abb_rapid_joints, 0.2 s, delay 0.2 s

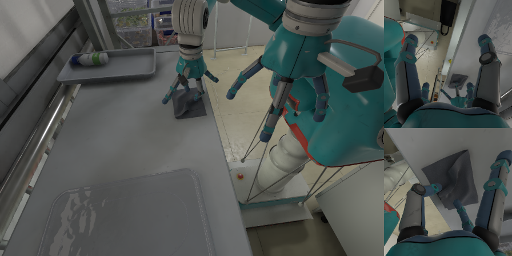R joints 120 34 -91 80 119 -85 131, 477 -33 969, 0 -1 -100, 43 -90 1, 36, tips 0 -25 123, 94 0 110, 0 25 123, -95 0 110. L joints 153 67 -112 104 -39 91 115, 361 198 1115, -1 -1 -100, 50 86 -1, 126, tips 0 73 123, 73 0 123, 0 -73 123, -73 0 123. Torso joints 312. Camera 523 410 1328, -6 -64 -77, -99 12 -2
T_ROB_R: MoveAbsJ [120.2,33.7,-91.0,79.7,119.4,-84.7,131.4], vmax, fine, tool0;
T_ROB_R: g_MoveTo 36.4;
T_ROB_R: Set_thumb [0.0,-25.0,123.3];
T_ROB_R: Set_index [94.1,0.0,110.4];
T_ROB_R: Set_middle [0.0,24.7,123.4];
T_ROB_R: Set_ring [-94.7,0.0,109.9];
T_ROB_L: MoveAbsJ [153.3,67.1,-112.1,104.4,-38.9,90.6,115.3], vmax, fine, tool0;
T_ROB_L: g_MoveTo 126.1;
T_ROB_L: Set_thumb [0.0,72.7,123.1];
T_ROB_L: Set_index [72.8,0.0,123.1];
T_ROB_L: Set_middle [0.0,-72.8,123.1];
T_ROB_L: Set_ring [-72.8,0.0,123.1];
Set_torso [312.2];

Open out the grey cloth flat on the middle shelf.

T_ROB_R: MoveAbsJ [121.8,36.7,-94.0,84.9,121.0,-81.7,145.7], vmax, fine, tool0;
T_ROB_R: Set_thumb [0.0,-24.6,123.3];
T_ROB_R: Set_index [95.9,0.0,108.6];
T_ROB_R: Set_middle [0.0,24.4,123.4];
T_ROB_R: Set_ring [-96.4,0.0,108.3];
